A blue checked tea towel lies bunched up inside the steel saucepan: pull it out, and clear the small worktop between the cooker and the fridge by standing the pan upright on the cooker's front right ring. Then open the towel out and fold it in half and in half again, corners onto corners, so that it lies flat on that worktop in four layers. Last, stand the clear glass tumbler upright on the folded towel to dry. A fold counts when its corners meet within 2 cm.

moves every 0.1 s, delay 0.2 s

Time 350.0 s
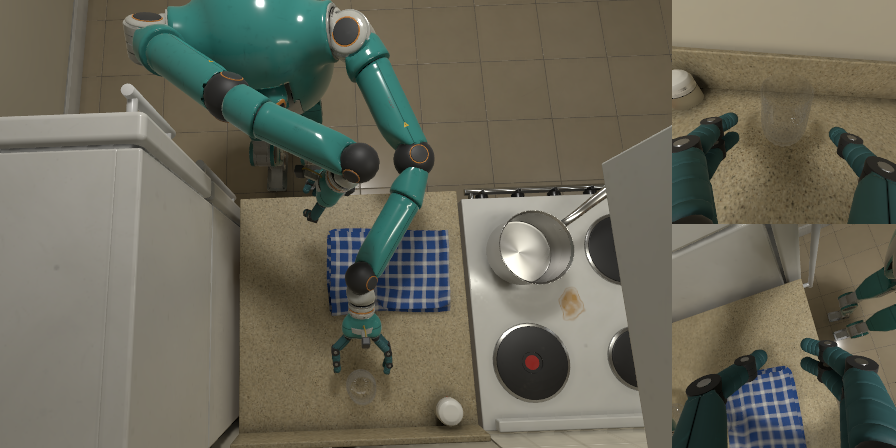C579 R482740310456590493516516597036t500473645i512526647m488526647e444699352 L512772215503551414400499497099t500559645i512442647m488442647e540741334

L501507483
L500508486
L500507488
L501505493
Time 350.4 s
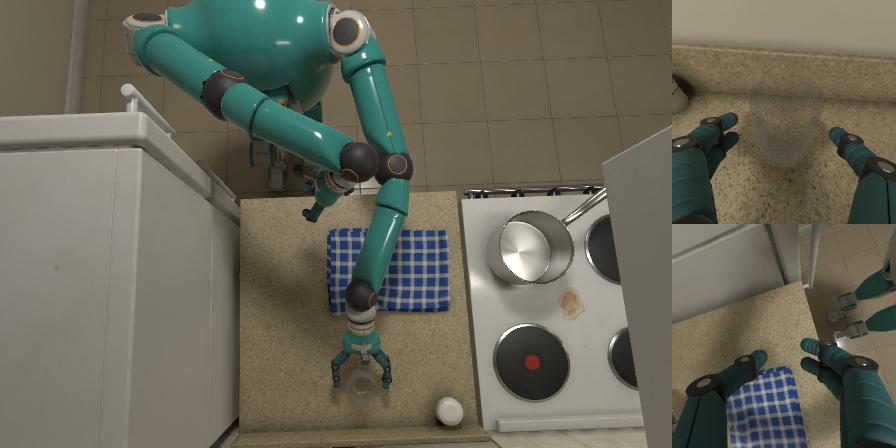C579 R482739310456590493517516597036t500473645i512526647m488526647e444699352 L512777206503552414400499497099t500559645i512442647m488442647e528743329

hold
hold
L500500500
hold
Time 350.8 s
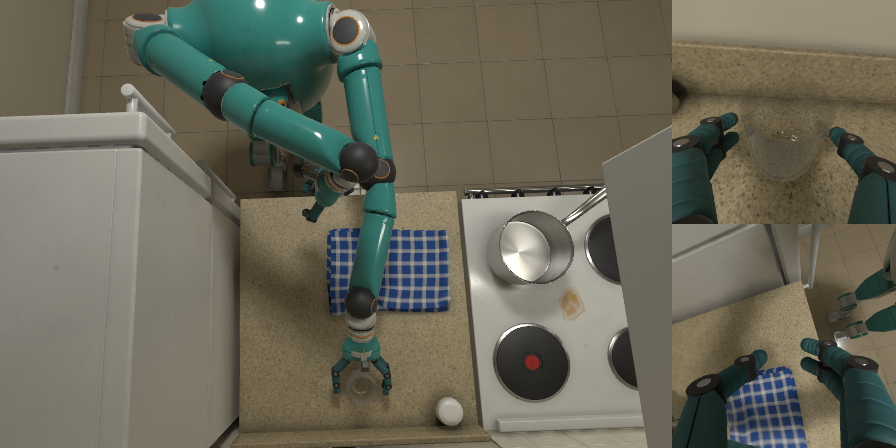C579 R482739310456590493517516597036t500473645i512526647m488526647e444699352 L512779203503551414400499497099t500559645i512442647m488442647e520743327

hold
Lt500495500i500503500m500503500
Li500504500m500504500
Li500504500m500504500
Lt500498500i500504500m500504500
